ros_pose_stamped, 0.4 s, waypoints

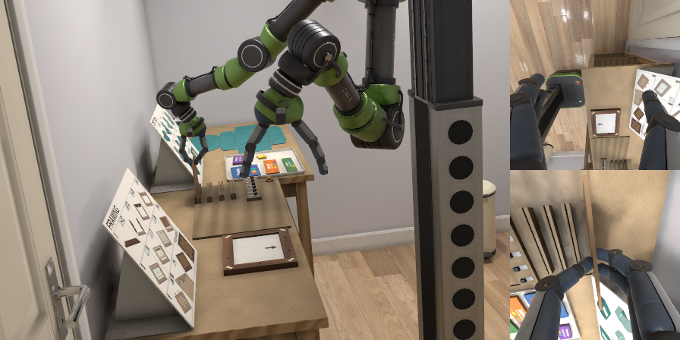R 589 -471 938, 10 0 -99, 99 0 10, 0, tips 0 -8 145, 12 8 147, -12 8 146. L 358 496 1158, 2 2 -100, 99 -14 2, 126, tips 0 75 145, 12 -74 147, -12 -74 147. Base. Camera 447 1669 1502, -3 -96 -28, -99 6 -11
right_pose: {position: {x: 0.5893, y: -0.4711, z: 0.9381}, orientation: {x: 0.705, y: 0.707, z: 0.035, w: 0.038}}
right_gripper: {position: 0.0000}
right_thumb: {thumb_x: 0.0000, thumb_y: -0.0084, thumb_z: 0.1447}
right_index: {index_x: 0.0115, index_y: 0.0078, index_z: 0.1466}
right_middle: {middle_x: -0.0115, middle_y: 0.0082, middle_z: 0.1463}
left_pose: {position: {x: 0.3584, y: 0.4957, z: 1.1577}, orientation: {x: -0.755, y: -0.656, z: -0.014, w: 0.001}}
left_gripper: {position: 0.1261}
left_thumb: {thumb_x: 0.0000, thumb_y: 0.0752, thumb_z: 0.1454}
left_index: {index_x: 0.0115, index_y: -0.0741, index_z: 0.1465}
left_middle: {middle_x: -0.0115, middle_y: -0.0741, middle_z: 0.1465}
base: {forward: 0.0000, left: 0.0000, turn_left: 0.000}

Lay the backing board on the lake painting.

right_pose: {position: {x: 0.5872, y: -0.4703, z: 0.9645}, orientation: {x: 0.700, y: 0.705, z: 0.080, w: 0.080}}
right_thumb: {thumb_x: 0.0000, thumb_y: 0.0041, thumb_z: 0.1382}
right_index: {index_x: 0.0115, index_y: -0.0030, index_z: 0.1417}
right_middle: {middle_x: -0.0115, middle_y: -0.0017, middle_z: 0.1424}
left_pose: {position: {x: 0.3581, y: 0.4959, z: 1.1577}, orientation: {x: -0.755, y: -0.656, z: -0.014, w: 0.001}}
base: {forward: 0.0000, left: 0.0001, turn_left: 0.000}
